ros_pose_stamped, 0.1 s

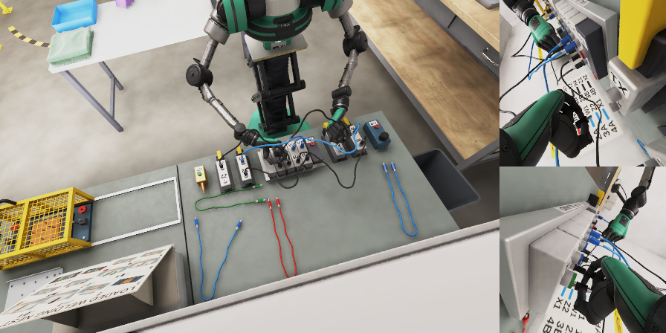R 613 -176 92, 95 14 -26, -14 99 3, 2, tips 18 34 106, 19 58 107, 7 45 63, -10 43 56, -22 42 51. L 613 99 126, 96 20 -20, -20 98 0, 3, tips 19 -33 107, 19 -56 108, 6 -45 63, -10 -43 56, -22 -42 51. Base. Camera 1053 -339 992, -46 3 -89, 25 96 -9
right_pose: {position: {x: 0.6134, y: -0.1757, z: 0.0923}, orientation: {x: -0.048, y: 0.793, z: 0.053, w: 0.605}}
right_gripper: {position: 0.0023}
right_thumb: {thumb_x: 0.0182, thumb_y: 0.0340, thumb_z: 0.1059}
right_index: {index_x: 0.0191, index_y: 0.0578, index_z: 0.1075}
right_middle: {middle_x: 0.0065, middle_y: 0.0447, middle_z: 0.0628}
right_ring: {ring_x: -0.0098, ring_y: 0.0434, ring_z: 0.0557}
right_little: {little_x: -0.0220, little_y: 0.0423, little_z: 0.0506}
left_pose: {position: {x: 0.6128, y: 0.0988, z: 0.1264}, orientation: {x: -0.081, y: 0.770, z: 0.063, w: 0.630}}
left_gripper: {position: 0.0025}
left_thumb: {thumb_x: 0.0194, thumb_y: -0.0331, thumb_z: 0.1071}
left_index: {index_x: 0.0186, index_y: -0.0559, index_z: 0.1079}
left_middle: {middle_x: 0.0063, middle_y: -0.0453, middle_z: 0.0627}
left_ring: {ring_x: -0.0105, ring_y: -0.0426, ring_z: 0.0558}
left_little: {little_x: -0.0222, little_y: -0.0416, little_z: 0.0506}
base: {forward: 0.0000, left: 0.0000, turn_left: 0.000}

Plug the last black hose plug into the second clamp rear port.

right_pose: {position: {x: 0.6130, y: -0.1735, z: 0.0900}, orientation: {x: -0.048, y: 0.793, z: 0.053, w: 0.605}}
right_gripper: {position: 0.0000}
right_thumb: {thumb_x: 0.0185, thumb_y: 0.0385, thumb_z: 0.1043}
right_index: {index_x: 0.0202, index_y: 0.0504, index_z: 0.1027}
right_middle: {middle_x: 0.0065, middle_y: 0.0452, middle_z: 0.0623}
right_ring: {ring_x: -0.0099, ring_y: 0.0429, ring_z: 0.0558}
right_little: {little_x: -0.0217, little_y: 0.0424, little_z: 0.0507}
left_pose: {position: {x: 0.6127, y: 0.0988, z: 0.1265}, orientation: {x: -0.081, y: 0.770, z: 0.063, w: 0.630}}
left_gripper: {position: 0.0000}
left_thumb: {thumb_x: 0.0208, thumb_y: -0.0501, thumb_z: 0.0983}
left_index: {index_x: 0.0228, index_y: -0.0390, index_z: 0.0951}
left_middle: {middle_x: 0.0063, middle_y: -0.0454, middle_z: 0.0628}
left_ring: {ring_x: -0.0107, ring_y: -0.0428, ring_z: 0.0556}
left_little: {little_x: -0.0218, little_y: -0.0416, little_z: 0.0504}
base: {forward: -0.0001, left: 0.0000, turn_left: 0.000}
